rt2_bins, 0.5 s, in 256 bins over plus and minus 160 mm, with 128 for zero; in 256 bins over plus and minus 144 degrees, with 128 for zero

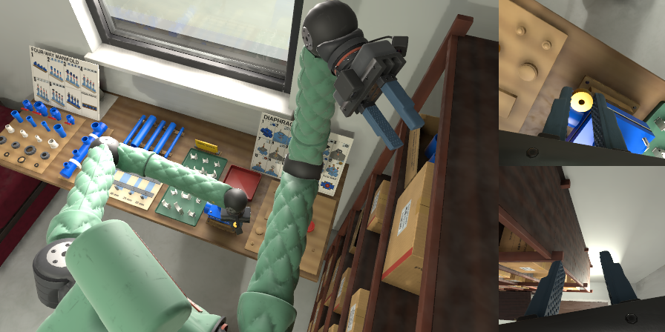R 424 -307 1090, -63 -76 -13, 4 -20 98, 40. L 559 50 136, 0 1 -100, -38 93 1, 23. Base. Camera 46 -250 1482, 49 23 -84, 44 -90 1

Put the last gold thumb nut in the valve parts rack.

0 127 129 128 128 128 128 161 137 19 87 128 128 77 221 128 128 128
